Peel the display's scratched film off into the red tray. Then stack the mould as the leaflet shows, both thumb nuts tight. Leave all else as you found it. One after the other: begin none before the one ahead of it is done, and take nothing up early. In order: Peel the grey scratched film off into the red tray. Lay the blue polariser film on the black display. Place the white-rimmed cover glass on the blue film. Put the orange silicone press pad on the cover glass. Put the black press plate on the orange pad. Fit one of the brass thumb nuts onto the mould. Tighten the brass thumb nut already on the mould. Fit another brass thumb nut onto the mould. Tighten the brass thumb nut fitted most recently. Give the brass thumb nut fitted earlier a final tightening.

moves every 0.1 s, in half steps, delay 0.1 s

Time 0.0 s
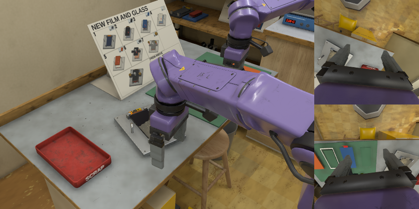C537 R560629447500600500447500415094e636570485 L506631374498600500449499414094e551557304

hold
B503500506
B510500521
B519501539
R492502498 L494504499 B526501552
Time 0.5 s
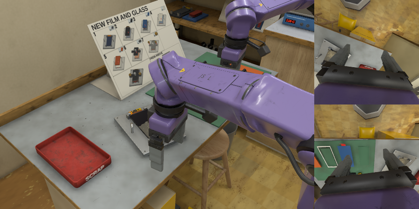C537 R556628445500600500450500413094e632570486 L504630371498600500453499412094e551557303

L493504496 B528501556
B526501553
B520501542
L506496499 B511500523
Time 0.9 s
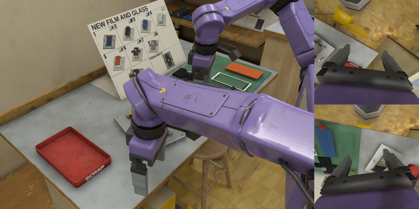C537 R532629437501600500465500406094e603570489 L494631355499600499467499405094e553557296

R506498501
R507498504 L505496505
L503498505
R500500502
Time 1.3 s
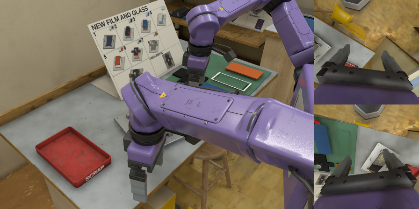C537 R531628435500600500467500406094e596570489 L494631353498600499470499405094e553557294

hold
hold
hold
hold
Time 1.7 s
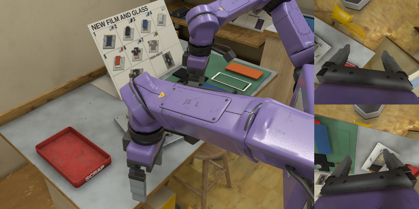C537 R530629435501600500467500406094e596570489 L493631353499600499470499405094e553557294

R498500502
R489502504501502504500
R474502509503504513500
R454504515507506524500
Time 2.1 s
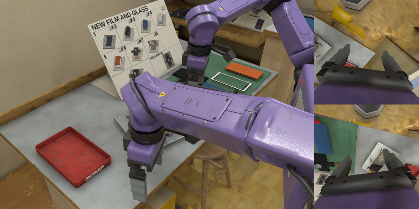C537 R529629436499600500466500406094e596570489 L493631353498600499470499405094e553557294

R432502520509508533500
R411498524509508543500
R393490524509510553500
R376480525509508563500
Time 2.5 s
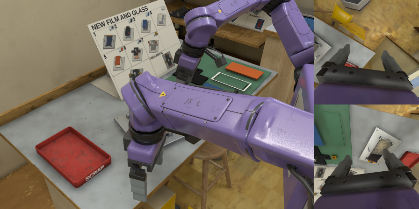C537 R517629439480598506462498407094e595570489 L493631353498600499470499405094e553557294

R365466520507506571500
R359450511504500579500
R358436496498494584500
R364420477494484585500e485514503
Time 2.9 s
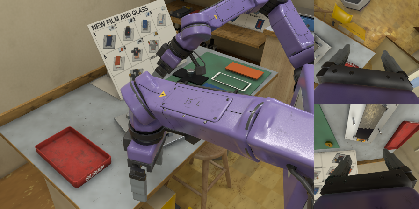C537 R494623442442581510463485408094e593572489 L493631353498600499470499405094e553557294

R379408456490474584500e487514503
R402400434487462581500e489512504
R431400414484450574500e490516508
R463406398484438566500e494516511
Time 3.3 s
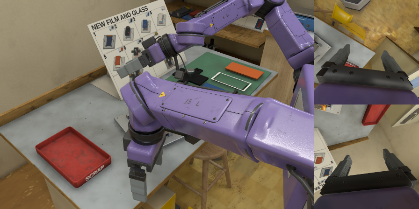C537 R474607435411545495489467406094e590574489 L493631353498600499470499405094e553557294

R495416390484428554500e497518514
R525434393489424541500e503520517
R552454403497422526500e506520520
R572478421506424511500e511520523
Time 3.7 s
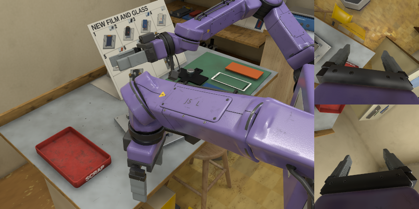C537 R473593416412515455537463415094e589576491 L493631353499600499470499405094e553557294

R584502444516428499500e515520524
R587530474527438487500e519520525
R583552503535448479500e520518523
R573570532545462473500e520516521
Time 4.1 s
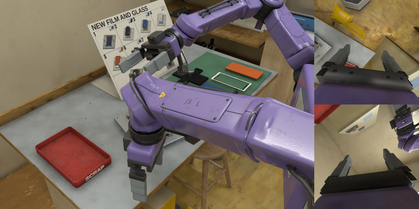C537 R488594407436522426568470433094e592579494 L493631353499600499470499405094e553557294

R561582558552476468500e521514519
R548586580556490467500e519514516
R538582598556500467500e517512514
R528574610556510469500e517510514
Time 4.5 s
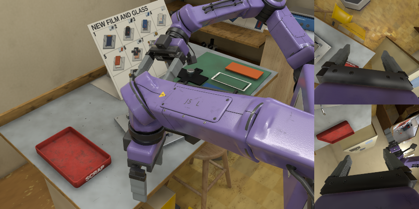C537 R498608417453553429572477435094e596582498 L493631353499600499470499405094e553557294

R520562617553518474500e516508512
R514550616550522478500e514506509
R510538608545522483500e511506506
R508528596538522486500e509504506
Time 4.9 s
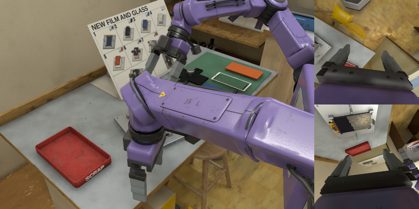C537 R501618437457577453562488423094e599584501 L493631353498600499470499405094e553557294

R506518579531520490500e507502504
R504512558522516492500e505502503
R502506537515510497500
hold
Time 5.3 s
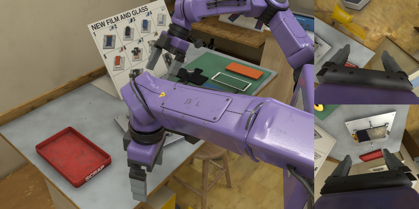C537 R502622449458586471553498415094e600585502 L493631353498600499470499405094e553557294

hold
hold
hold
R493516496 L504506517498522502500e478514495
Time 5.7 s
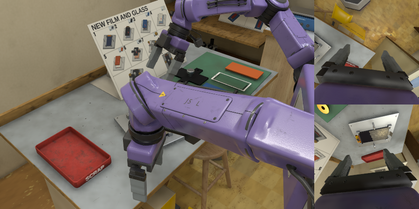C537 R502622451457587474552500415094e601585502 L493631353498600499470499405094e553557294

R486534491500500500460 L510510539493546503500e455528492
R471558482500500498460 L515516563491574506500e433540498
R461574473500500498460 L516520579488590508460e435534517
R457584472500500500460 L518522588489600512460e444524533
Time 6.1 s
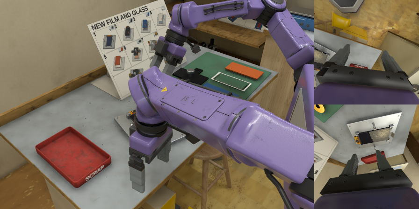C537 R499628449458587474552500415040e598585501 L495633361496600496443494418094e547561294

R459584473500500500463 L519522592491604512460e452518543
R468568479 L521522594495606515460e456516542
R477550485 L520522596497606516500e457520540
R488528491 L520524596499606516500e455524537
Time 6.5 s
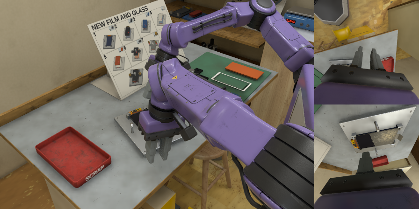C537 R492642444459587474552499415000e590588498 L499636377485599496407485467024e538564300

L520524598501606516500e456530535
L521524601504606517500e454536531
R500500500 L521524601507606516500e453544527
L521524601509606514500e452552524
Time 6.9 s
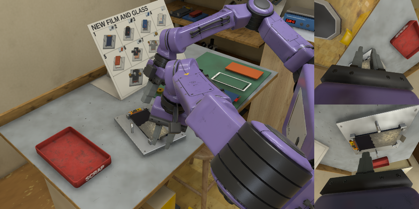C537 R491644444458587474552500415000e588589498 L503641394477597508407475527024e530569307

L522522597512604513500e454556525
L521520582510588510500e461552520
L519514565510568508500
L512508539507542506500
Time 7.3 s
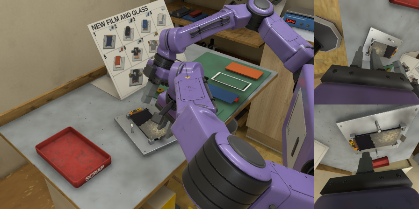C537 R491644444458587474552500415000e588589498 L508644410480595526439468572024e522578312

hold
hold
L502500500
hold
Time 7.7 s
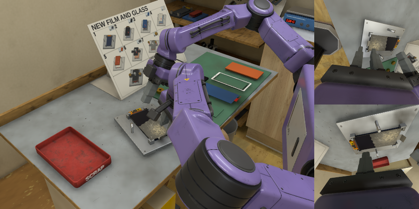C537 R491644444458587474552500415000e588589498 L509645413482594530449465579024e520581313

hold
R497516497 L494522509
R493534496 L488542516
R489552496500502500500 L483558521
R486560497 L483558521
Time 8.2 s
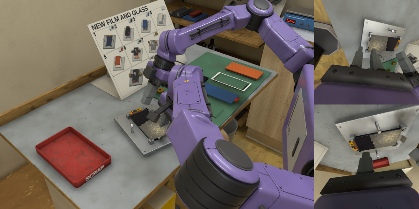C537 R490647443458587474552500415000e587590498 L509648414482594530449465579024e519582314

R490554498 L488550518e483526521
R494542499e489518502 L493540513
R498528502 L498524508
R500522502
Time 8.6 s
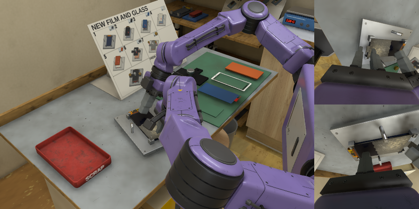C537 R488656443458587475551500414000e584592497 L506657418482594530449465579024e516586319

R500512502
L500500500
hold
L498502500500500498475
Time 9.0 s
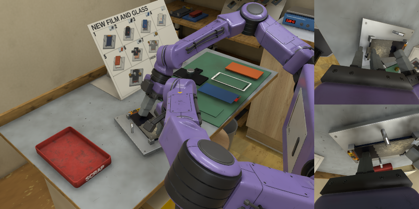C537 R488658443457587474551500414000e584594497 L506658418482594530449465579024e516587319

hold
hold
hold
hold
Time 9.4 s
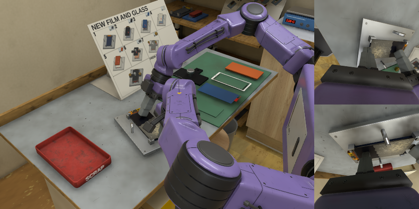C537 R488658443457587474551500414000e584594497 L506659418483594531449465579000e516587319

hold
L498498500500500500500
hold
L498498502
L497494503
L496488507
L494482509
L493478513
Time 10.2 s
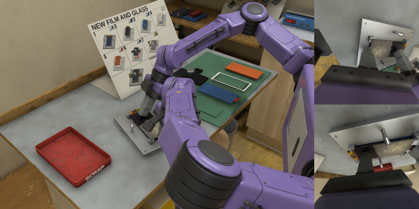C537 R488658443457587475551500414000e584594497 L506658418483594530449466579000e516587319

L490476516
L490476518
L488474518
L488470520
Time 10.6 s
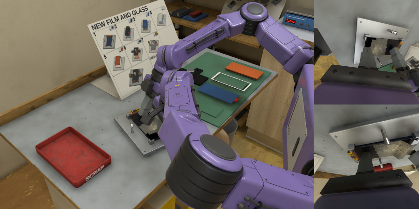C537 R488658443457587475551500414000e584594497 L505654420483594530449465579000e517586321

L488468518
L488466516
L488464516
L490460516
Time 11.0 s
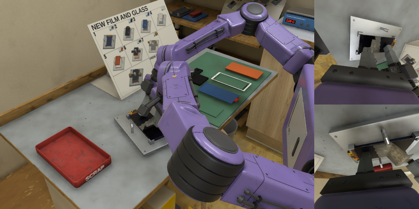C537 R488658443457587474551500414000e584594497 L503648423483594530449465579000e517584323

L491454514
L491456512e504492511
L491454514
L493454513
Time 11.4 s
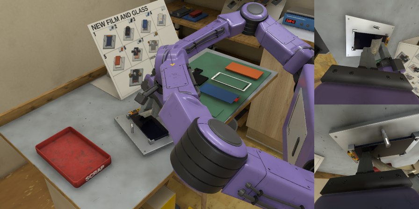C537 R488658443457587474551500414000e584594498 L501640426483594531449465579000e518582325

L494454511
L494458509
L495472505
hold
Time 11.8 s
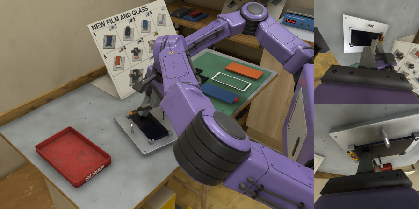C537 R488658443458587474551500414000e584593498 L500633427483594531449465579000e520580327

L498496502
hold
hold
hold
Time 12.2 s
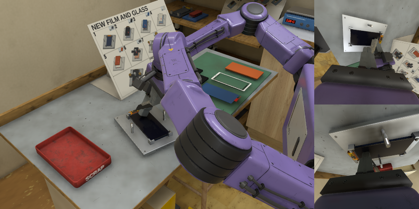C537 R488658443458587474551500414000e584593498 L500632428483594531449465579000e520579327

hold
hold
hold
L473500492502496502500
R500504500 L447498480503494503500
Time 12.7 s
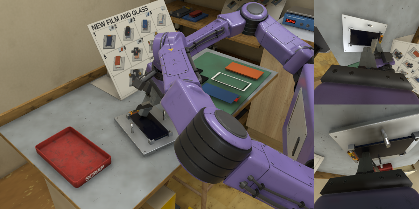C537 R488658443458587474551500414000e584593498 L500632428483594531449465579000e520579327

R500484498 L413496465505488503500e488520471
R504460499500496498500 L391494456507486506500e487526466
R521430507503484497500 L374494448509482508500e485528466
R545420518506468493500 L369494443509482508500
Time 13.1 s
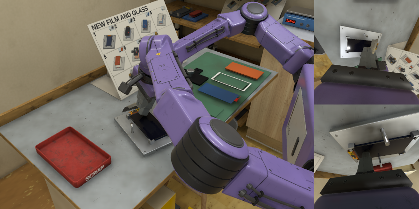C537 R488656443458587474552500414000e584593497 L488631423479592532445462575000e519582323

R579442533511446488500 L367494441509482508500
R603476546514428484540 L367494441509482508500
R619500556517414485540e556528536 L365496441509482508500
R628510562519408486540e558530535 L367502441509482508500
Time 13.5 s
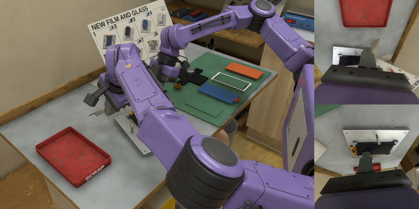C537 R500645448470591470572501431006e592592501 L465630413472590534440456566000e516586319

R633512565523406487540e563528532 L380522448509484508500
R635510568525404489537 L401544456507486508500
R632510569526404493500 L439568471505490505500
R628512570527404498500 L476584480e489538483
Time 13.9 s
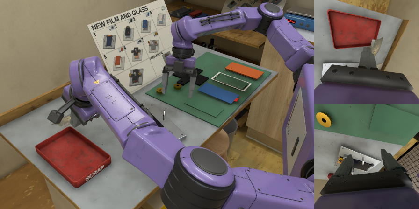C537 R522647459493596472598501478083e603597507 L444633404465587535436451558000e514591318

R625512574526404502500 L503588486e491534474
R621510575526406503500 L516584485e495528468
R617508574525408507500 L520572482e497520467
R610508569523412509500 L525568479e499518465
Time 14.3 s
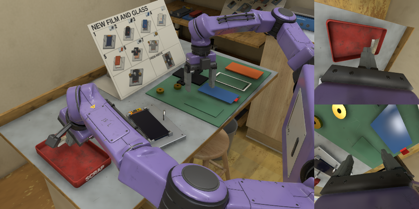C537 R544649473503599486594502534083e618603511 L441647401463586535435449556000e513597315

R590506556519426508500 L523558478e500516469
R567504541513444507500 L520550482e501514476
R538502524507468504500 L513534488
R516502510504484501500 L505518495500500500526
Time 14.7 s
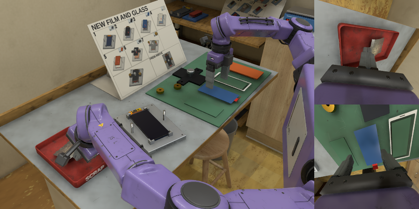C537 R560650483500600499570501572083e635613511 L445658397463586535435449556000e513600309

hold
hold
hold
L502496498
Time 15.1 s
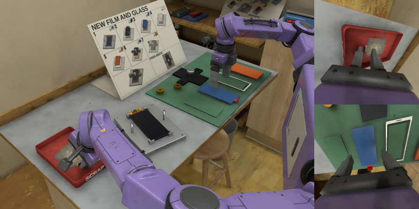C537 R562650485500600500564500577083e638615511 L446660397463586535435449556026e513601308

L510480492
L518460483
L526436475
L524420466
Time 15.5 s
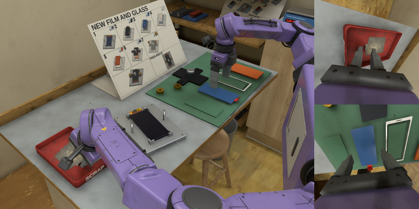C537 R562650485500600500564500577083e638615511 L447657396463586535435449556026e514599306

L508410455e521474461
L488408442e518482465
L465410435e514488474
L451416432
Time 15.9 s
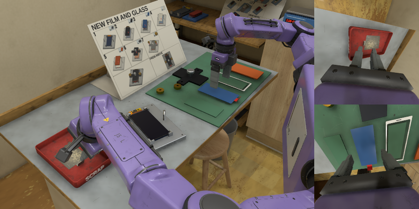C537 R562650485500600500564500577083e638615511 L449643388462586535435448556026e517594300

L451432442
L464450458
L478470477
hold
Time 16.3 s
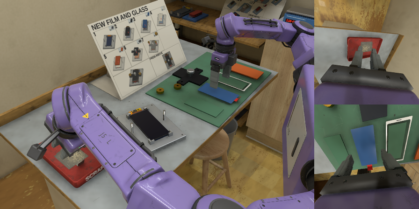C537 R562650485500600500564500577083e638615511 L441631378463586536435449556026e519592298

hold
hold
hold
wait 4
R500518500
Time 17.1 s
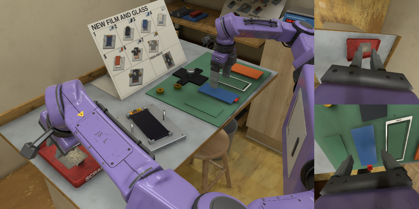C537 R562650485500600500564500577083e638615511 L440629377463586535435449556026e519592298

R500536498
R501550496
R501552496
R500546498
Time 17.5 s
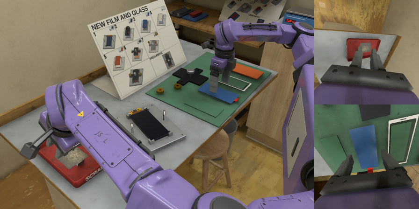C537 R562656485500600500564500577083e638616511 L440629377463586535435449556026e519592298

R500540500
R500524500
hold
hold
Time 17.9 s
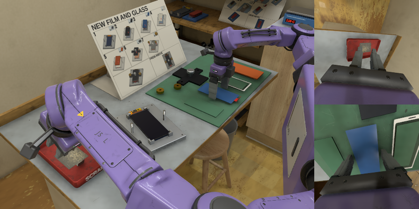C537 R562663484500600500564500577083e639617511 L440629377463586535435449556026e519592298

hold
R500500500500500500484
hold
hold
hold
